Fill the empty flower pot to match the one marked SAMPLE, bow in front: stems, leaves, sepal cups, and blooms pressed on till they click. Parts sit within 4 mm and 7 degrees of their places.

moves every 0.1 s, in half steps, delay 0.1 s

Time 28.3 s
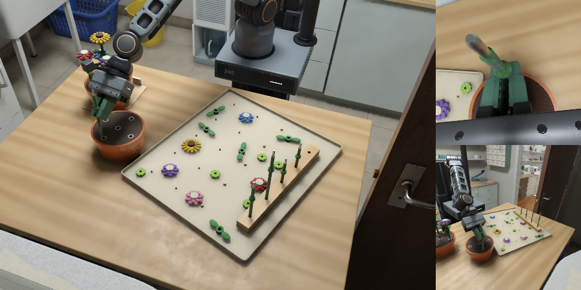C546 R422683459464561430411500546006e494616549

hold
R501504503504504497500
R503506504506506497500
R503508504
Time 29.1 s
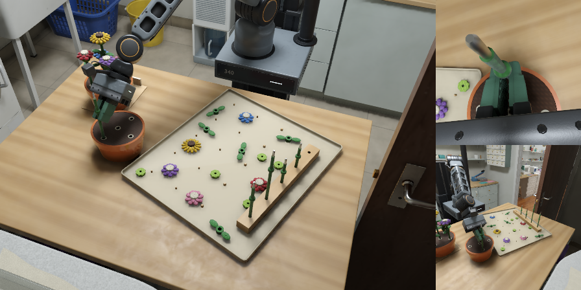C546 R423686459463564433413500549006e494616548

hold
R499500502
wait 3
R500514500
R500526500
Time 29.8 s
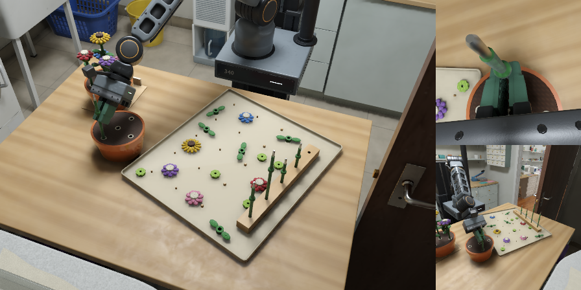C546 R423687459463564433413500548006e494617548

R500532500
R499528502
R499524502
R500518500
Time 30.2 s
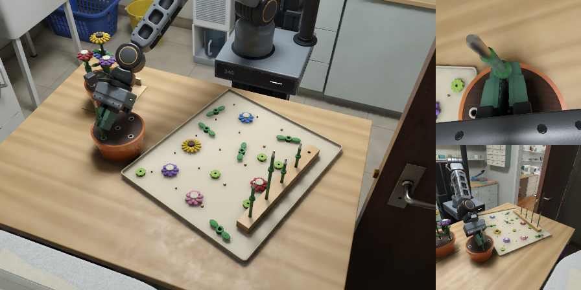C546 R423693459463564433413500548006e492619546

R500514500
R500510500499500502500
hold
hold
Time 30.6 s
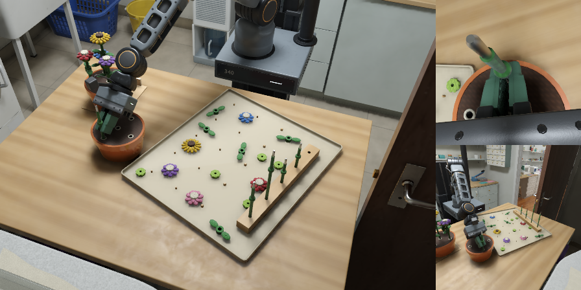C546 R423696459462564433413500548006e492620545

R500500500
hold
hold
R489498512500504500500
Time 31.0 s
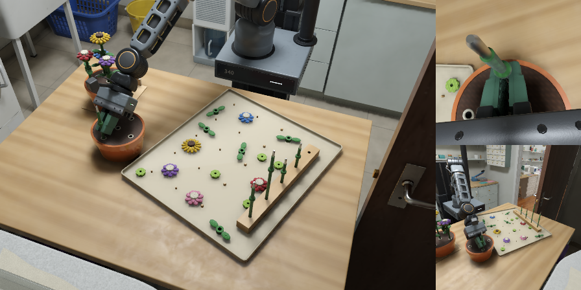C546 R423696459462564433413500548006e492620545

R480498523500506500500
R476498535500508500500
R481500540500508500500
R490500540502506501500
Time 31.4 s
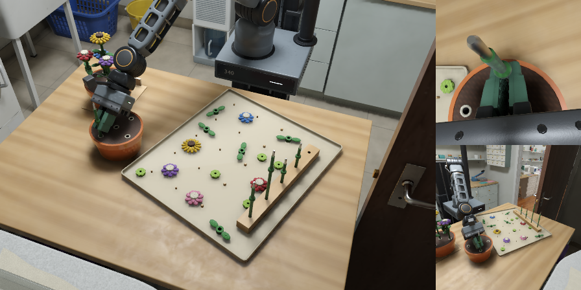C546 R419696463460563434414500552006e491619547

R497500539503504499500
R504502534501504498500
R510500528
R513500526
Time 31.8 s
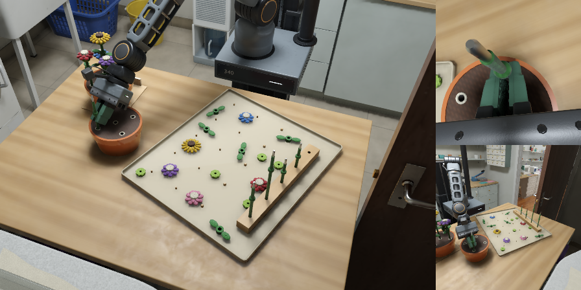C546 R418696470457563436417500555006e491616550

R516500525501502498500
R517500523
R519500519
R521500520
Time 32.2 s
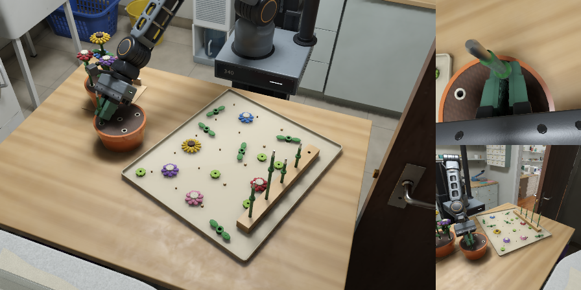C546 R420696474456564436417499556006e493614552

R522502519
R521502516
R518502512
R512502507
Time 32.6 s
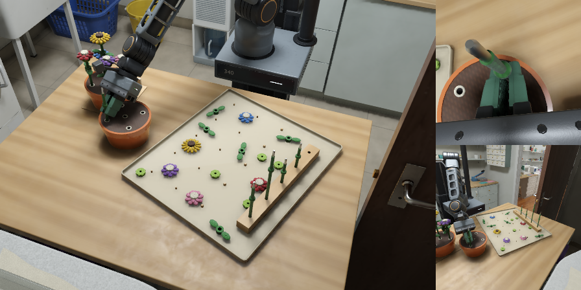C546 R423696478456564436417499556006e495611554

R504504500500498500525
R504504497
hold
R504504497499500497500
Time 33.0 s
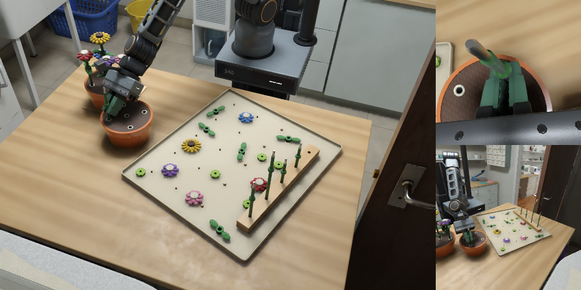C546 R423696478456563436417499556006e495611554

hold
hold
hold
hold
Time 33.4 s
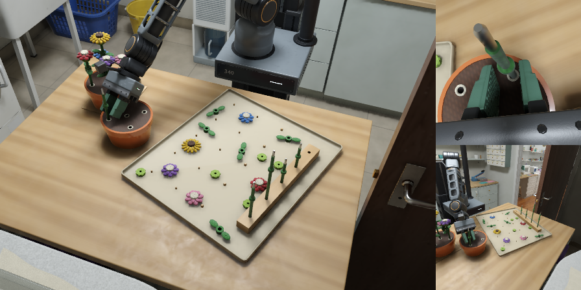C546 R424696478457564436417500556030e495612554

hold
hold
R500486500
R500470500
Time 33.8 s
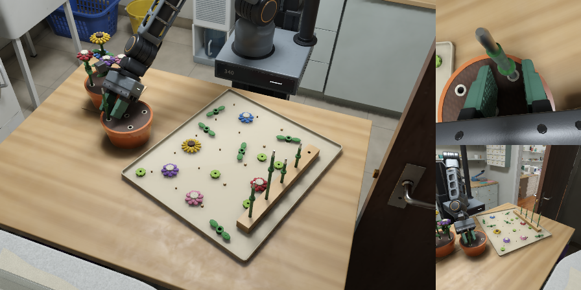C546 R424696478457564436417500556031e495612554

R500462500
R500462500
R500460500
R502460501
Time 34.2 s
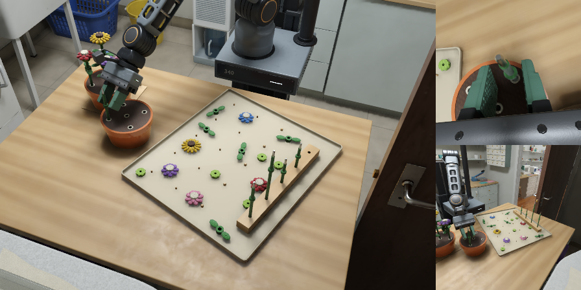C546 R424687478457564436417500556031e498608557

R500460500
R500458500
R500454500
R503450499
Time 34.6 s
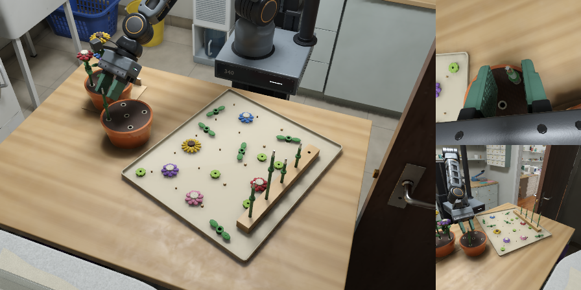C546 R424679478457564436417500556031e500606559

R517446486500494500500
R536444472500488500500
R560460453500480500500
R582484438500472500500
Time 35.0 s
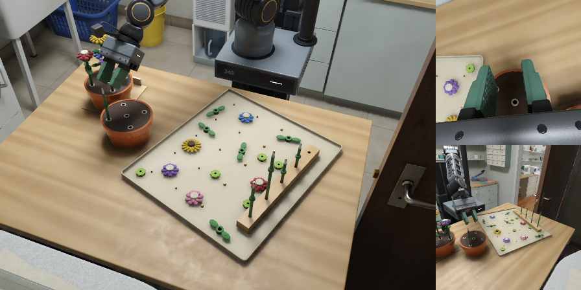C546 R429667474461564434414500551031e504603562

R589496428500468500500
R591500429500466500500
R590502431500464500500
R590502431498464499500
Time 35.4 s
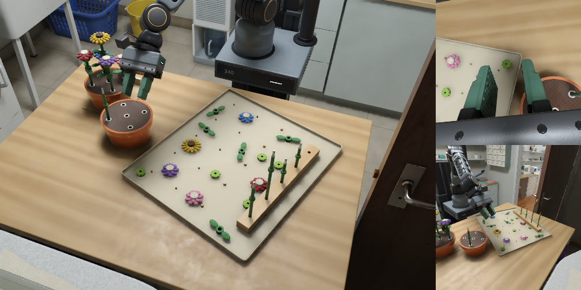C546 R449666458478564427404500528031e508603558

R590502431498464499500
R590502431500462500500
R589502430500462500500
R589504428498464499500
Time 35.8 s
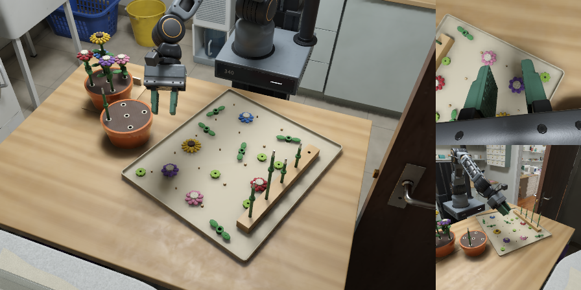C546 R471667441502564423400500497031e510607549

R590504431498466499500
R589502433498466499500
R589502430498466499500
R589502430498468499500
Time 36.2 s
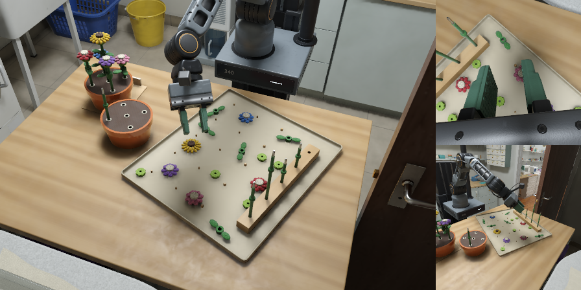C546 R491667426522564426404500472031e512614538

R588502432500470500500
R587502433500474500500
R580508437498478499500
R572512444498482499500
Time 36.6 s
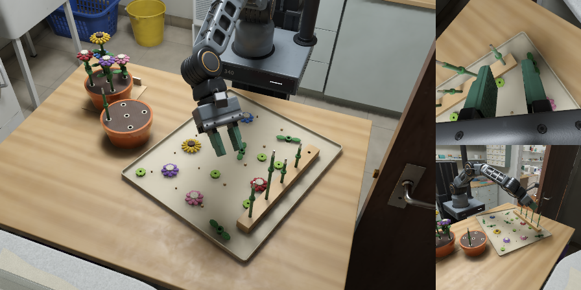C546 R510669411536564432412500453031e515627526

R553518458498488499500
R535522474498494499500
R517516486
R506510494500498500500
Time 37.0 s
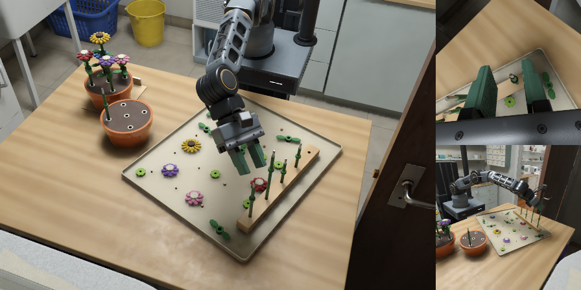C546 R519673404540563434415500448031e518637520

R501504498
R500504500
hold
hold
R498524499
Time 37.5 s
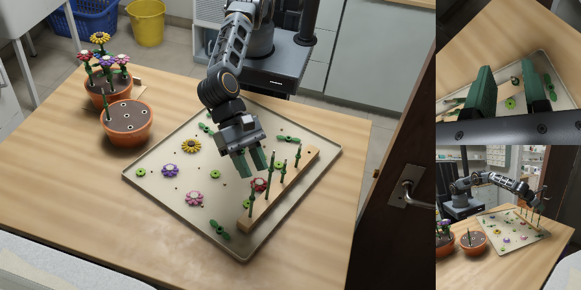C546 R519673404541564434415500447031e517638519

R498548499
R498562499
R498564499
R498566499
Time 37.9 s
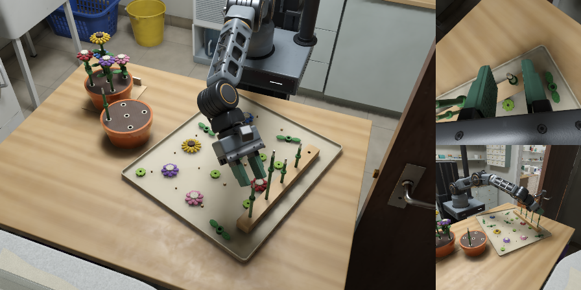C546 R519682404541564434415500447031e517640519

R500568500
R500562500
R500556500
R500542500
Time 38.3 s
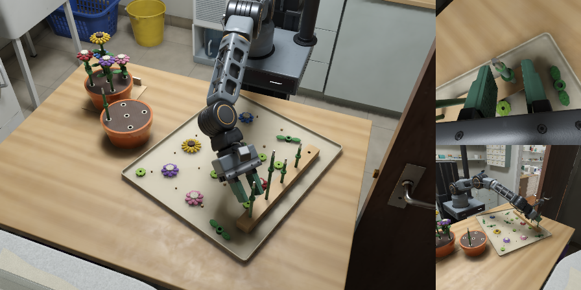C546 R519698404541563434415500447031e517646516

R500528500
R500512500
R500504500
hold
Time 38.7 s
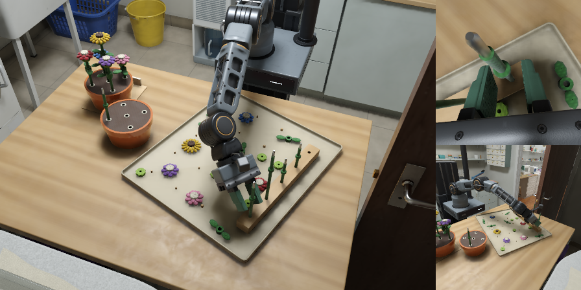C546 R519703404541563434415500447031e517648516

R499500502500500500469
hold
hold
hold
hold
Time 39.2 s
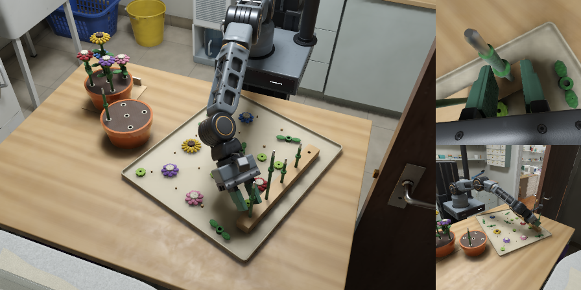C546 R518703404541563434415500447020e517647516

hold
hold
hold
hold
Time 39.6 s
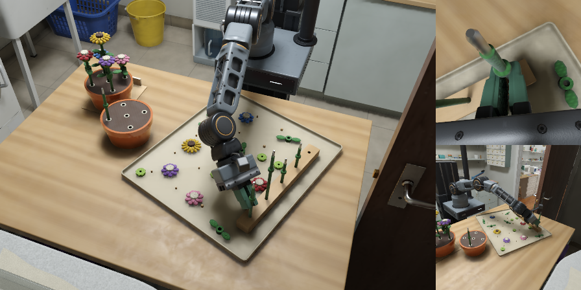C546 R519703404541563434415500447006e517647516

hold
R500476500
R496450503
R479438518500504500500
R456444535500510500500
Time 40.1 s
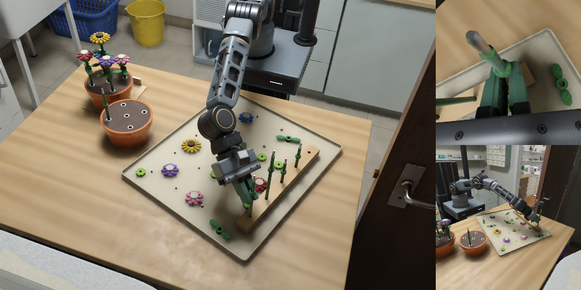C546 R517695405540564434414500448006e516641518

R434458553500514500500
R424476563500518500500
R421484566500520500500
R420488568500520500500
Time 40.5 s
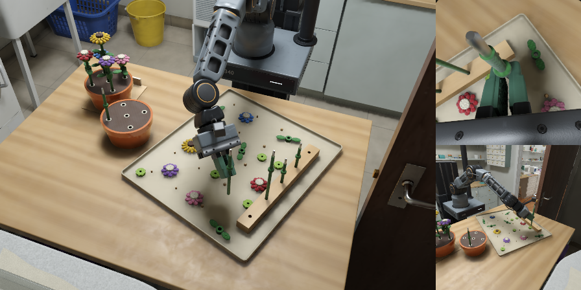C546 R503688416532563429409500458006e513629526

R420490568500522500500
R418490567502522501500
R418488567502522501500
R418488567501524498500
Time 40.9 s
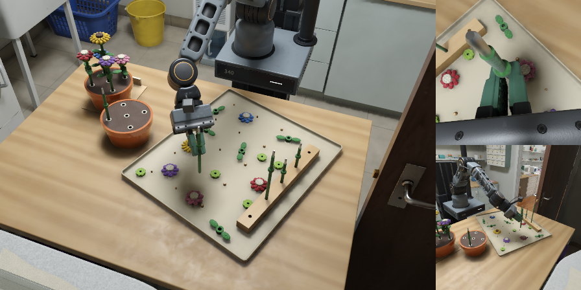C546 R483685433519563425403500476006e508616539

R418488567500526500500
R418488567502526501500
R418490567502524501500
R418490567500524500500
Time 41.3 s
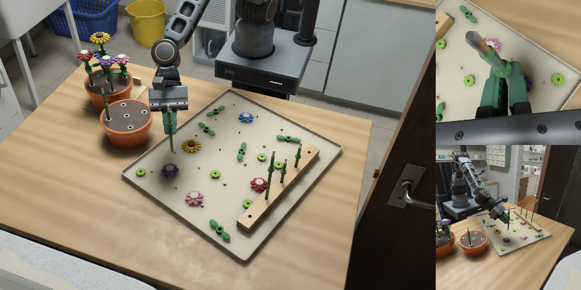C546 R465682448504563423400500494006e505610548

R415488568500526500500
R418488567500526500500
R423494562500522500500
R431500556500520500500
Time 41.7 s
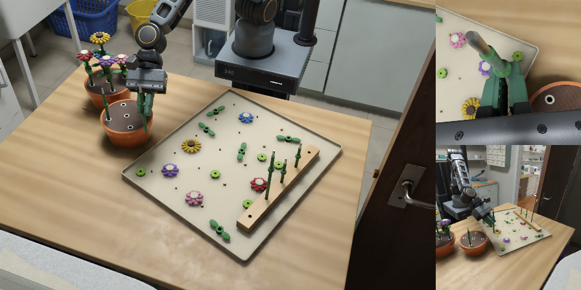C546 R450680461492563423401500511006e503607554

R447508542502514501500
R467516527502508501500
R483516514500504500500
R493510505500502500500
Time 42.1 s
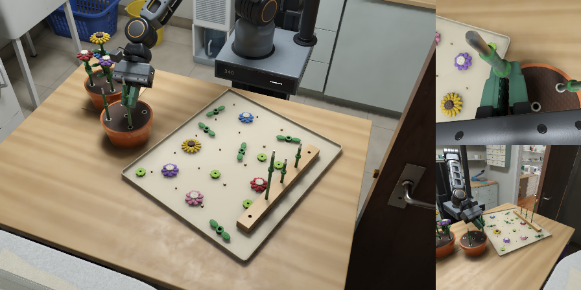C546 R439683470484563424402500520006e500607558

R499506502
hold
hold
hold
R500506500
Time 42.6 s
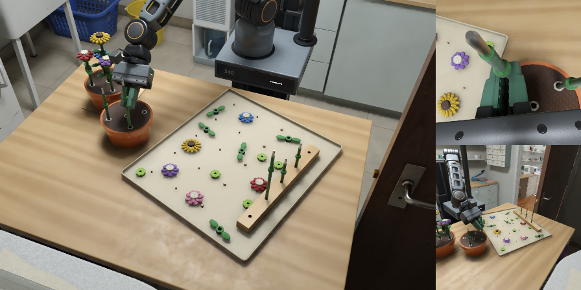C546 R439684470484563424402500521006e500607557

R500514500
R500518500
R500516500
hold
